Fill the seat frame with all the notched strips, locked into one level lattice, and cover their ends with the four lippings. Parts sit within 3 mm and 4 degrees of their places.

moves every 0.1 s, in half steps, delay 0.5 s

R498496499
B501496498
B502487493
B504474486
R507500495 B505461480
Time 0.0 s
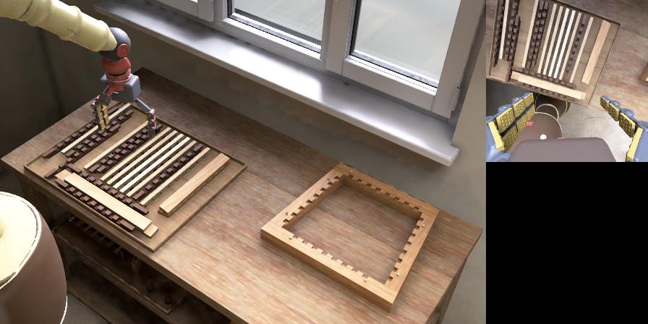C543 R415774576500600499595500470132e357640518

B506450474
B507443470
B508438467
B508436466
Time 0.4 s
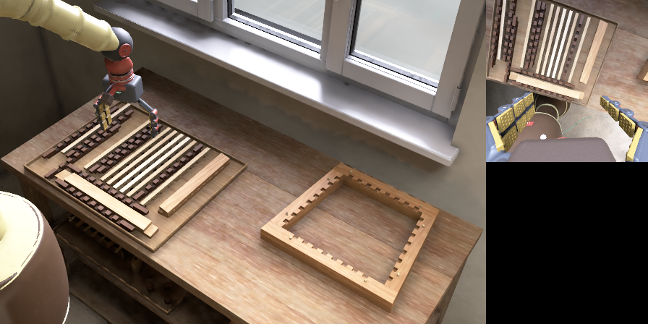C543 R419773575501600499595499469132e359640517

B508437467
B508442469
B507449473
B505459479
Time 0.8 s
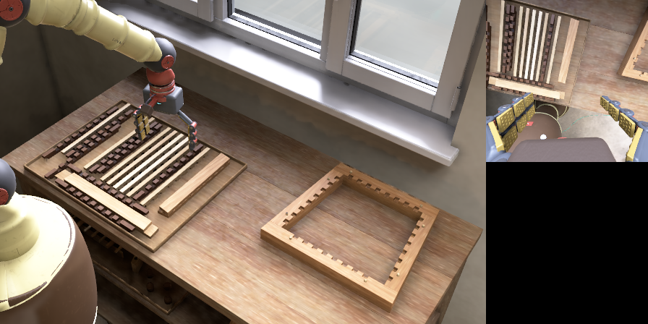C543 R449774563500600499592500461132e381640511

B503471485
B502485492
hold
B500499500
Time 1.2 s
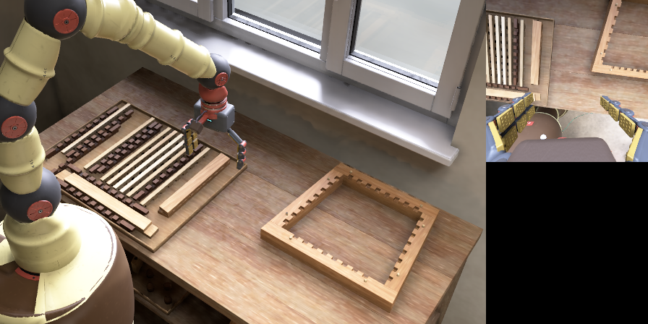C543 R481774546500600499588500453132e409640501

B500499499
B501498498
B501497498
B501495498
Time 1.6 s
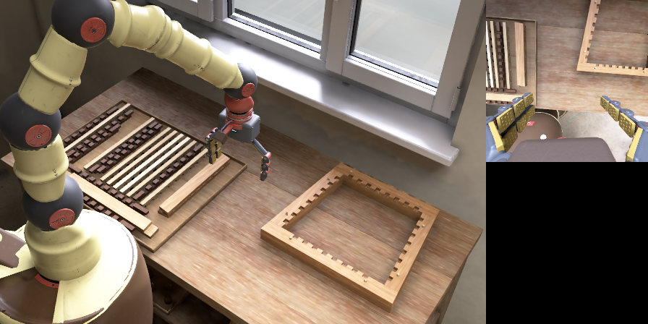C543 R493774538500600500586500449132e422639494

B501494498
B501494497
B501493496
B501492496
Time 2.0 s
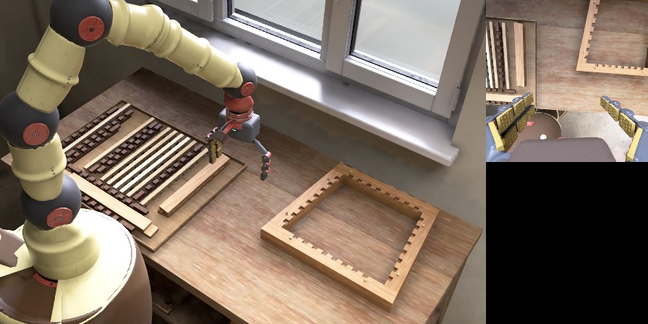C543 R494774538500600499586500449132e423640494

B501492496
B501491495
B501490495
B501490495
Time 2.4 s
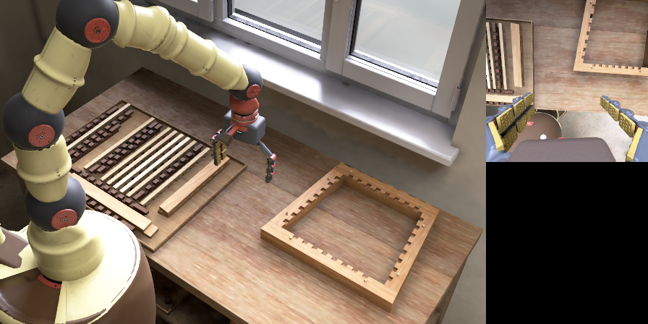C543 R497774536500600499586500449132e425640493

B502490494
B502490494
B502489494
B502489494
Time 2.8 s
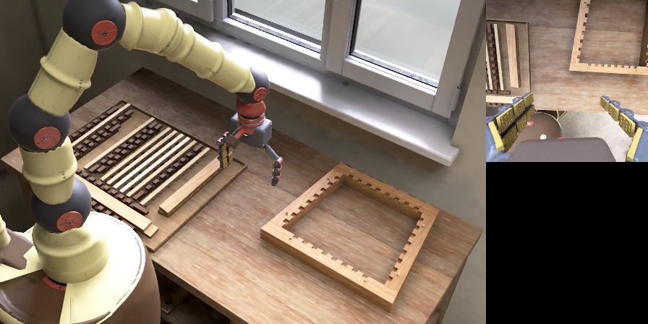C543 R501774533500600499585500447132e429640491

B501489494
B501489495
B502489495
B502489494
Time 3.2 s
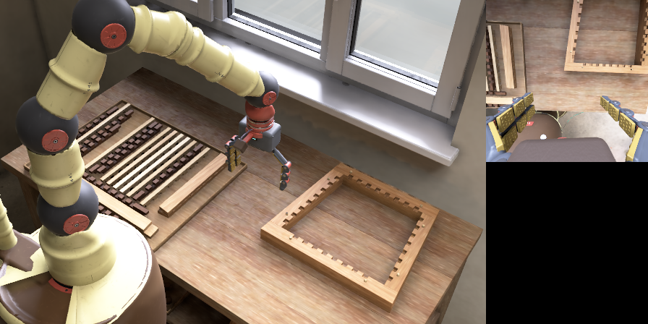C543 R506774530500600499584500446132e433640489

B501490494
B501490495
B502491495
B502491495
